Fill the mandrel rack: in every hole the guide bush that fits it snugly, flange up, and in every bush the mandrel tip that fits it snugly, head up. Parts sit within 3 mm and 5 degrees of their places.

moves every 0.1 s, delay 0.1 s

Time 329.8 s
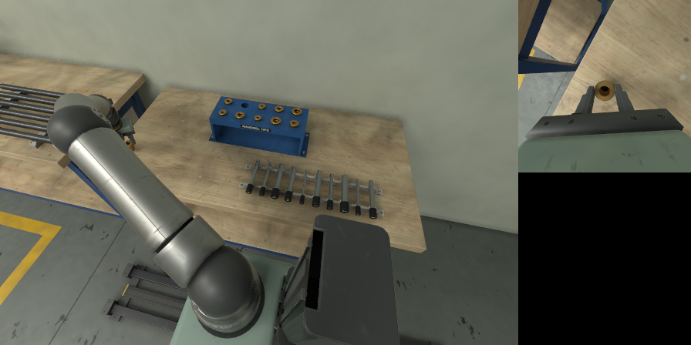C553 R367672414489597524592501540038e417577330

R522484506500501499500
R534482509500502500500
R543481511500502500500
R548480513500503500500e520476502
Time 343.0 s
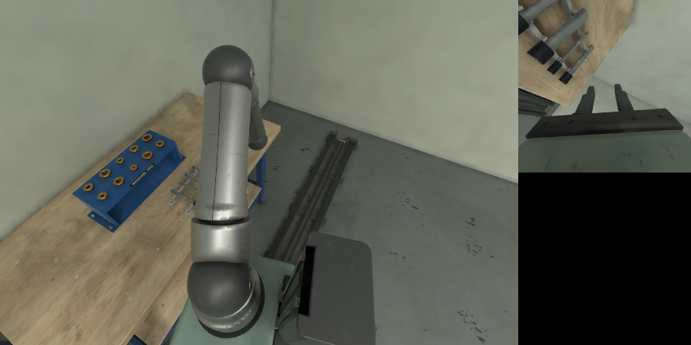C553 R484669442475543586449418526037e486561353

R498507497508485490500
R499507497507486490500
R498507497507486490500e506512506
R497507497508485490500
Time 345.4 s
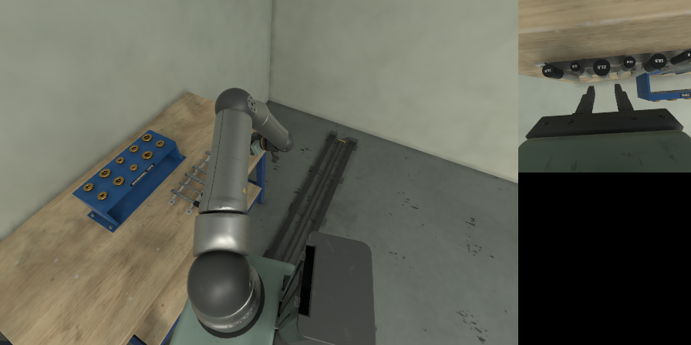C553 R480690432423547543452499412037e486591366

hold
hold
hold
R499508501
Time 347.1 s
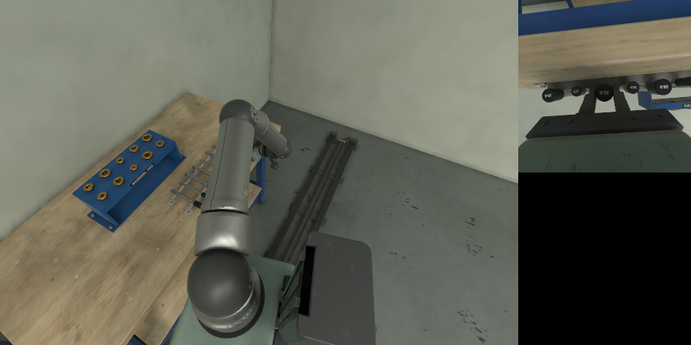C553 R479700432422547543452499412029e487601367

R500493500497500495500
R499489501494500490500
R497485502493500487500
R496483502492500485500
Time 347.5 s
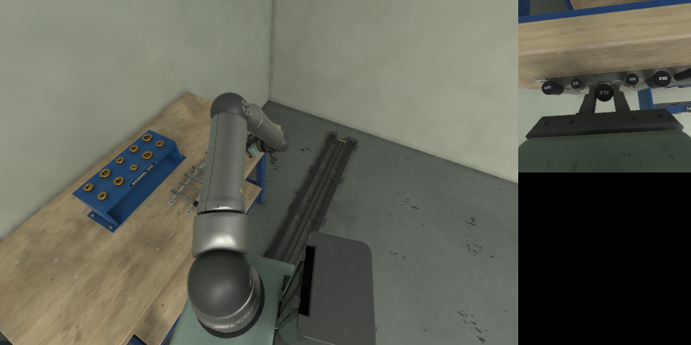C553 R479697433429558539452500412029e482595367

R495483503492500485500
R495482503492500485500
R494482504491500485500
R493482505492500485500
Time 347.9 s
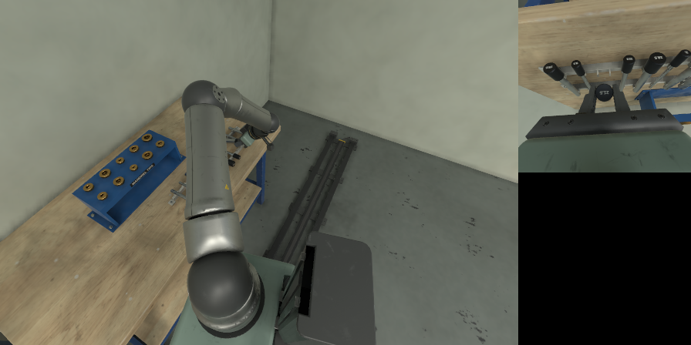C553 R477690434446579529452500412029e469585363

R491484505492500485500
R490484506492500485500
R489484506492500485500
R488482506492500485500
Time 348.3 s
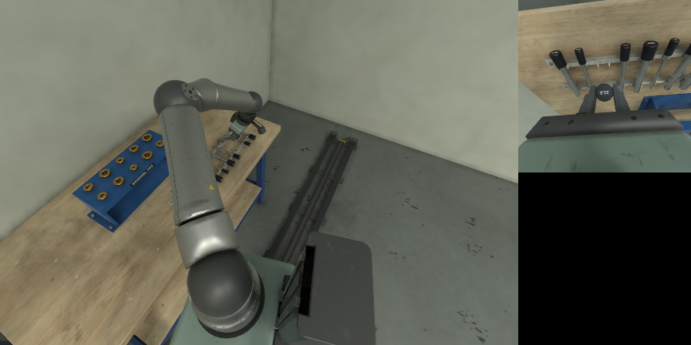C553 R473683436468593517452500412029e455582358

R487478507492500485500
R486471507492501486500
R484466505492504488500
R482471501492509493500
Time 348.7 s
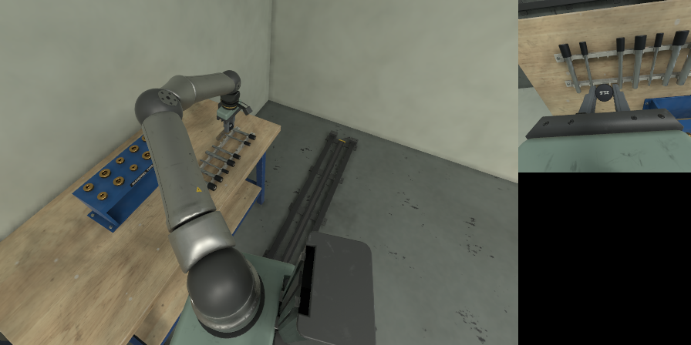C553 R467672438491599505450500413029e444585355

R480479498494514498500
R479484496495517500500
R477486495495518501500
R477488494495518501500
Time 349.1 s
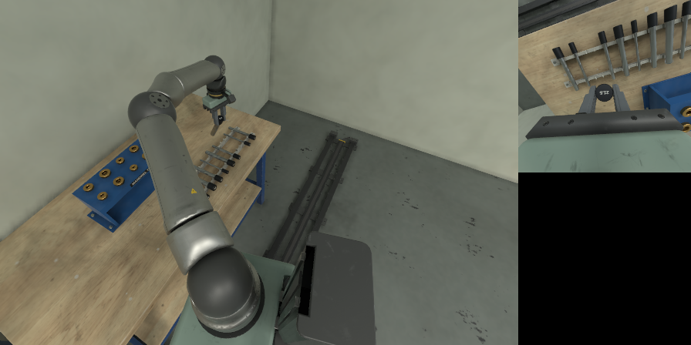C553 R458664437496600496432494427029e441586354

R478487494495517501500
R478486495495517501500
R478487495495518501500
R478488495495518501500
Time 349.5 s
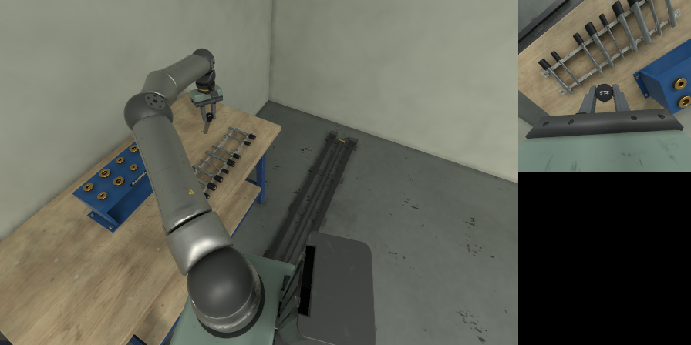C553 R448659435493599490415489448029e439586353

R477487495495518501500
R478487495495518501500
R477487495496517501500
R477486495496517501500
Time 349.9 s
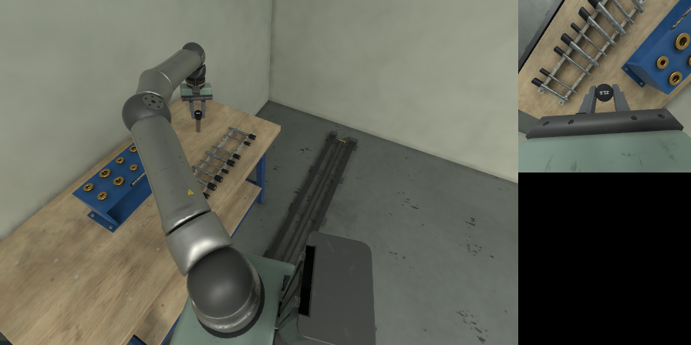C553 R438654432488598484405485474029e438586352

R477486495495518501500
R478487495495518501500
R478487495495518501500
R477486496495518501500
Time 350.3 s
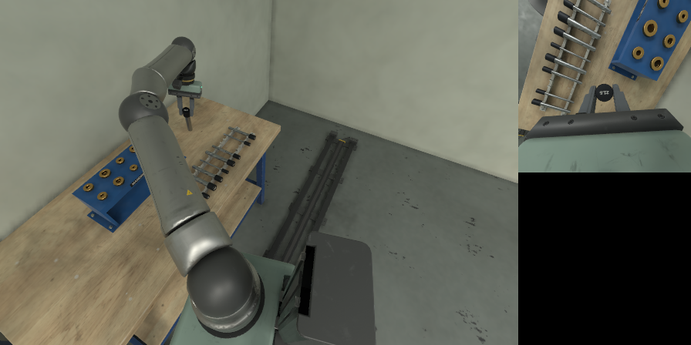C553 R428648430483597481401483502029e437585351

R477486496495518502500
R478487496495517501500
R478486495495517501500
R478487495495518501500
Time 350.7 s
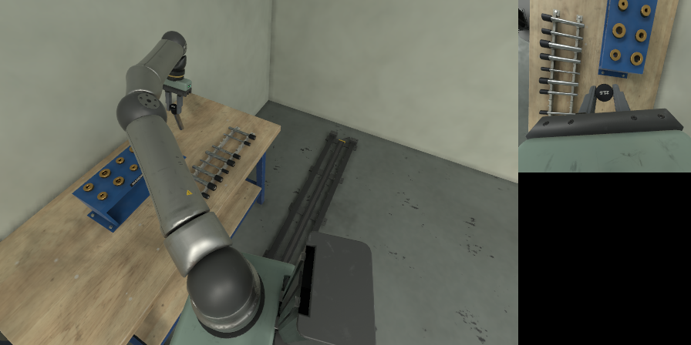C553 R418643428476595478406483530029e437584351

R477487496495518501500
R477488496495518501500
R478488496495518501500
R478489496495517501500
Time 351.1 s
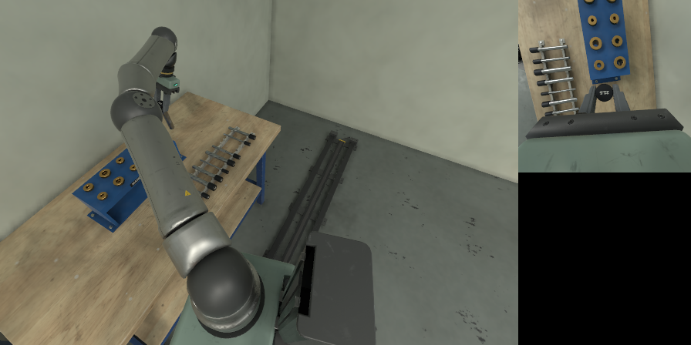C553 R408638426469593479418486556029e435583349

R477491496495517501500
R477492496495518500500
R477493496495518500500
R478494496495517501500
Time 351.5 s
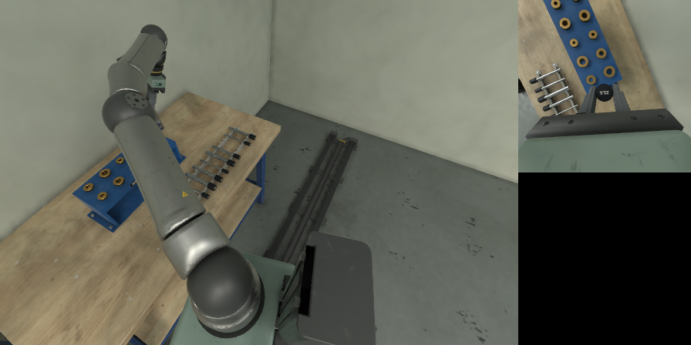C553 R398635424463591481437491577029e432581347

R478495496495517501500
R478495496495518501500
R478496496495517501500
R482498497496514501500
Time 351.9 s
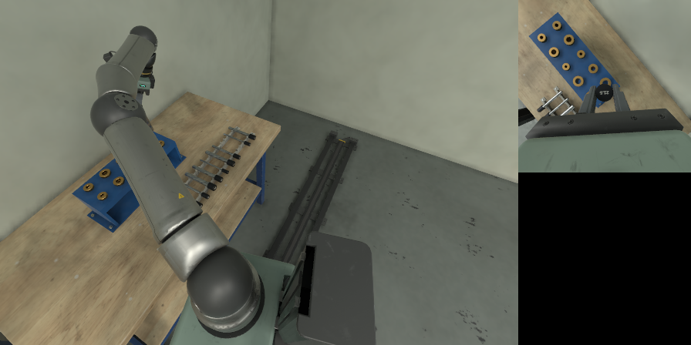C553 R388633423457589484459497591029e429580343

R488501498497510500500
R494507499499506500500
R498511500
R500507500
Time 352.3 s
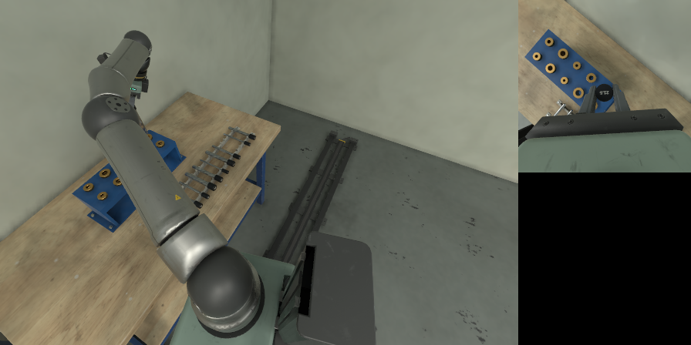C553 R383636422455588487472500596029e426580341

hold
hold
R501503498499500500500
R501507498
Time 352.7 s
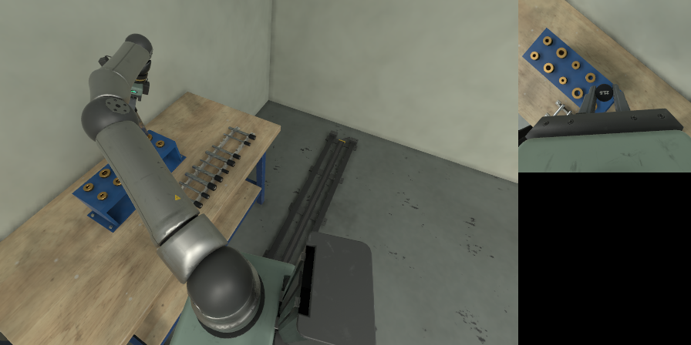C553 R383637422455588487472500596029e425580341

R501508498499500501500
R501508499
R501514500
R500521500
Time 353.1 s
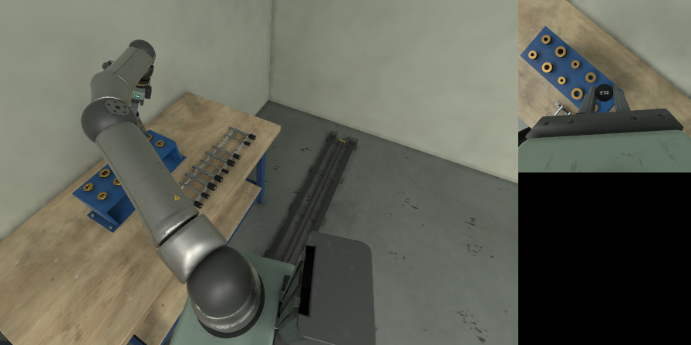C553 R383642421454588486472501596029e424581341

R500530500
R501537500
R501540499
R500537499
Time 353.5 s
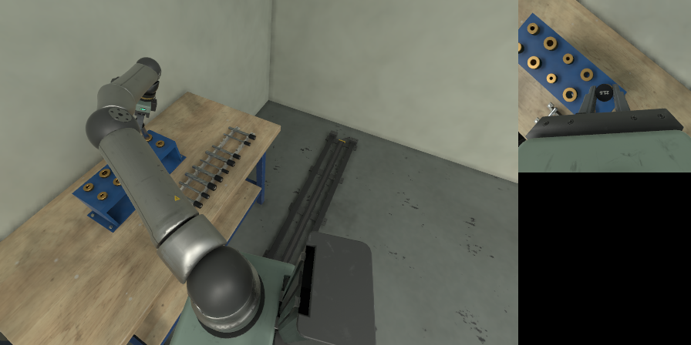C553 R383657421454588486472501596029e423587341

R500529500
R501521500
R501511500
R500505500
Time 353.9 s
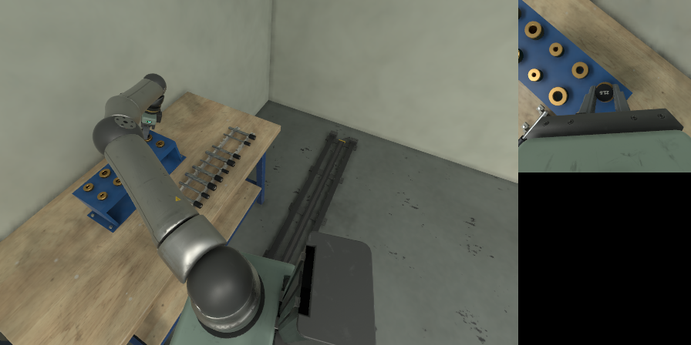C553 R383669421455588486472501596029e422594343

hold
hold
R500501499500500500510
hold
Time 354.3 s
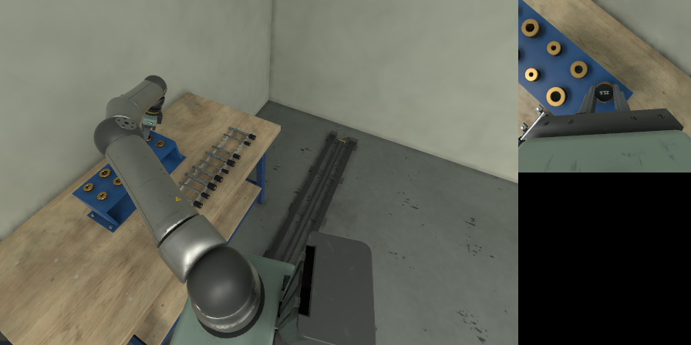C553 R383670421455588486472501596029e422595343

hold
R501500500
R501498500
R500491500
R500483500500500500494
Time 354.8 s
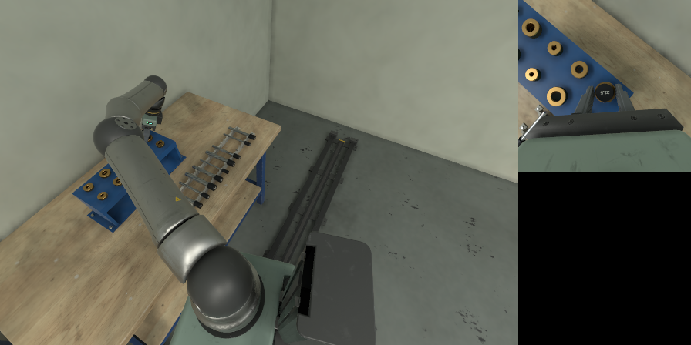C553 R383670421455588486472501596039e422594343

R501477499501499500500
R503475498502498499500
R507480494506494499500
R511488489510491499500
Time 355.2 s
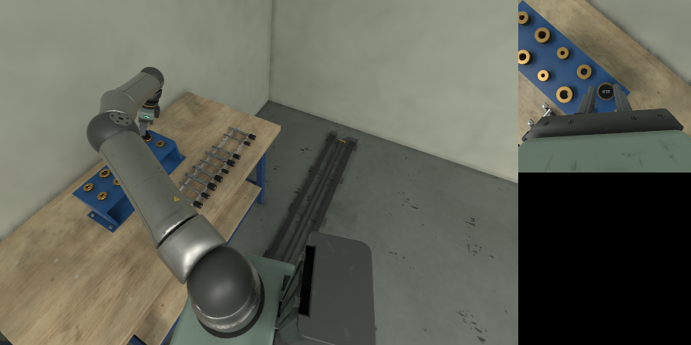C553 R384660421455588487471499596033e422589341

R514493486512489499500
R515496485513487498500
R516499485514487498500e486483474
R516502485514487498500
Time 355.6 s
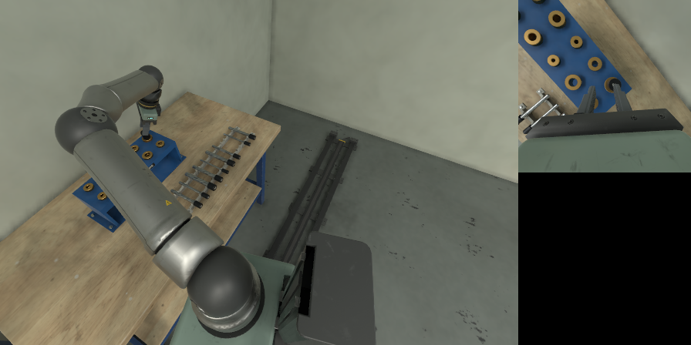C553 R390657415458591495455484588033e416579331

R515505485514487498500
R515507485514487498500
R515509485514487498500
R516510485514487498500
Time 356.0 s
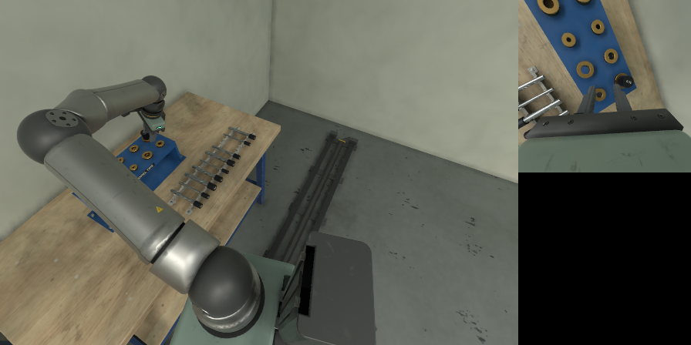C553 R396658409460591507439467572033e412572321

R515510485514487498500
R515510484514487498500
R515509485514487498500
R515510485514487498500e497495489
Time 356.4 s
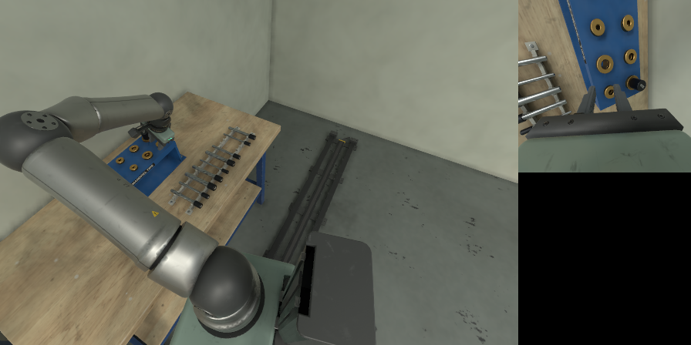C553 R403663402459589519426455550033e411567313

R514510485514487498500e495499490
R515510485514487498500e496500492
R515511485514486499500e495503494
R514511484514486499500
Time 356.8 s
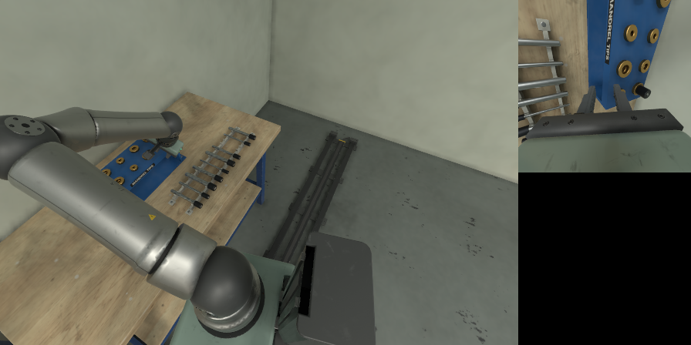C553 R410667395457585529417450524033e409566309

R514510485514487498500
R514510484514487498500
R514510484514487498500
R514510484514487499500
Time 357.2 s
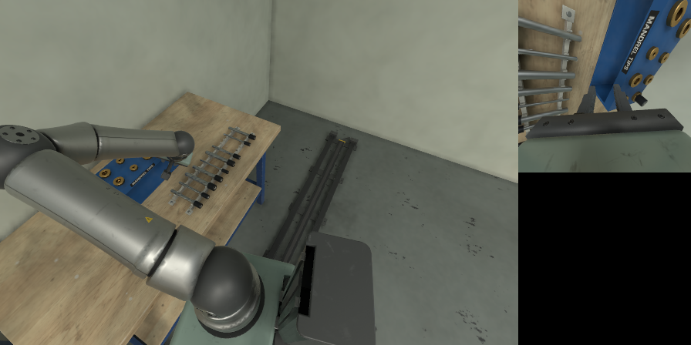C553 R416672389452579538414449496033e406569307

R514510484514487499500
R515511484514487498500e490527504
R514510484514487498500e491531506
R514510484514486499500
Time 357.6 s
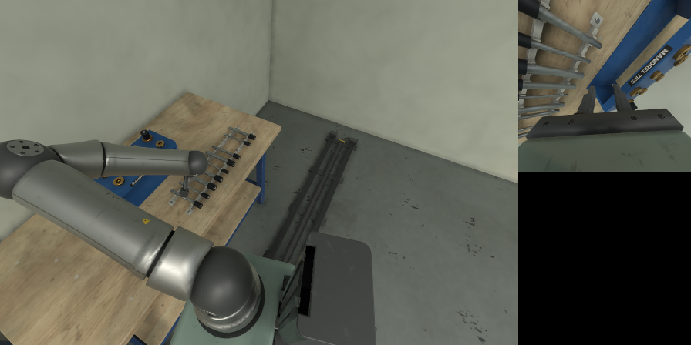C553 R423676381445571544416455469033e402579308

R514510484514486499500
R514511483514487499500
R513510483514487499500
R514510483514487499500
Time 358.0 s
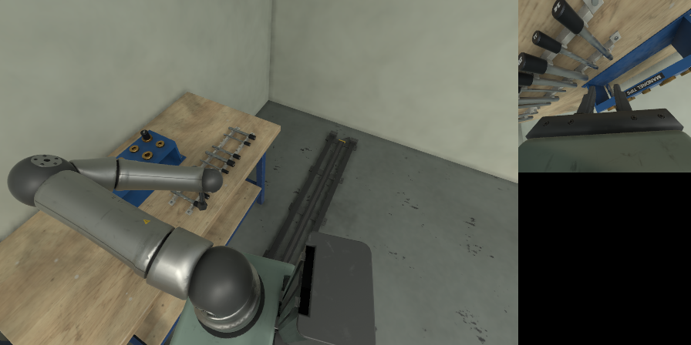C553 R429681374437563546425467443033e399593312

R514510483514487499500e504536517
R514511483513487499500e510525524
R514510483513487499500e517518530
R514510483514487499500e521513534
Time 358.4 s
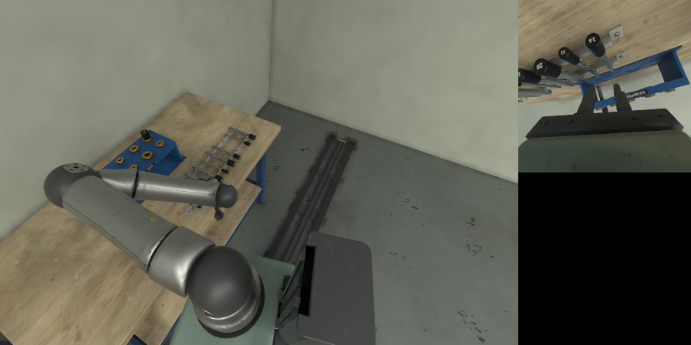C553 R435685367430554546437482424033e401607320

R512510485512489499500e527501538
R509510489509491499500e532490539
R504512494505494499500e523497525
R501513497e509505510
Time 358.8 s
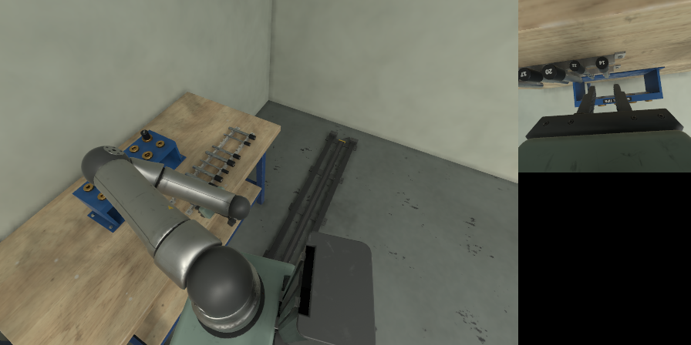C553 R440689360423547543450498413033e413608336

R500509498
hold
hold
hold
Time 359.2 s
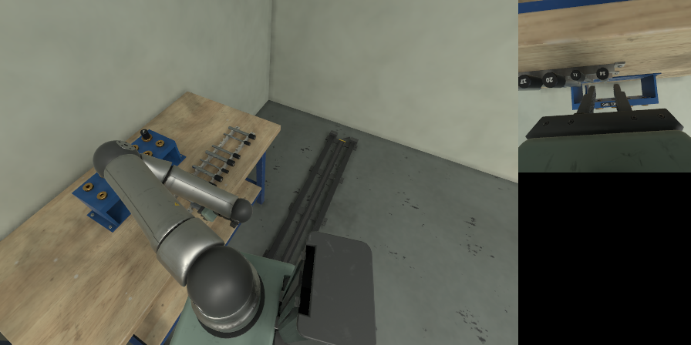C553 R441692359422547542452500412033e415609339

R497507502500500500496
R495515503
R497517502
R500515501
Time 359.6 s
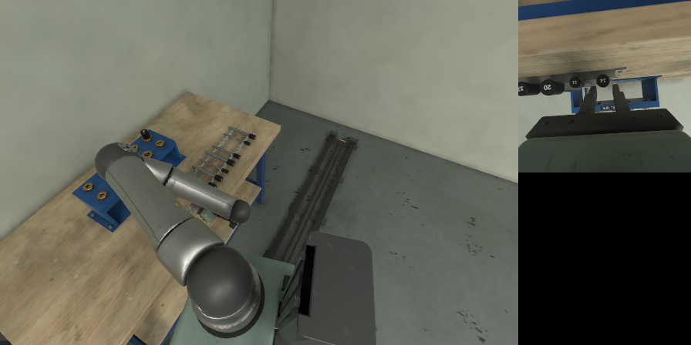C553 R439697360422547542452499412029e415611339

R500511500
R500506500
R500502500
hold
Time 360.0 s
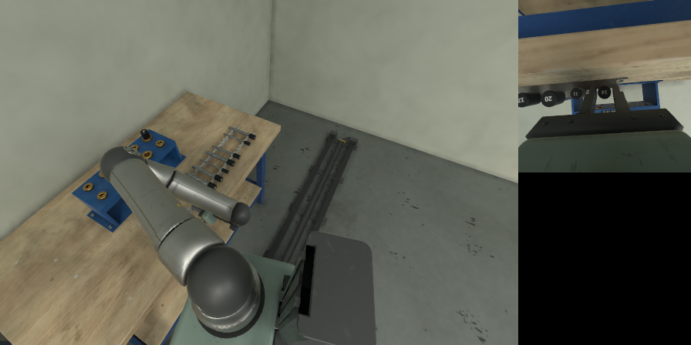C553 R439701360422547542452499412029e416615339

R500500500500500500471
hold
hold
hold
R500498500
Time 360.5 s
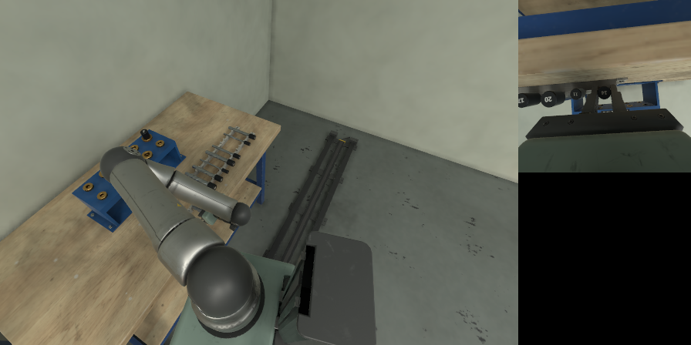C553 R439701360422547542452499412021e416615339

R500492500
R500483500
R498477503498502501500
R496473506495505501500
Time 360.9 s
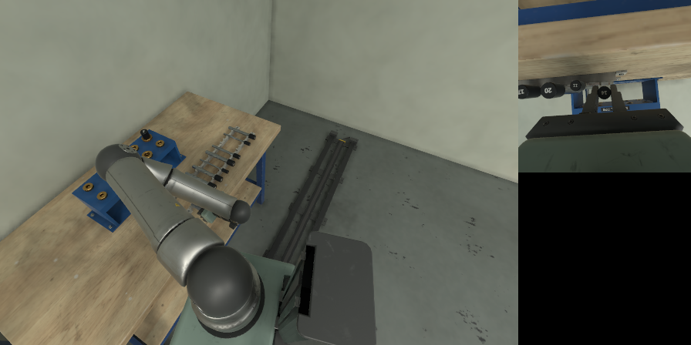C553 R439696360423548542452499412021e415612339

R493469511491508500500
R491466514488510500500
R490465516487512500500
R490465516486512500500
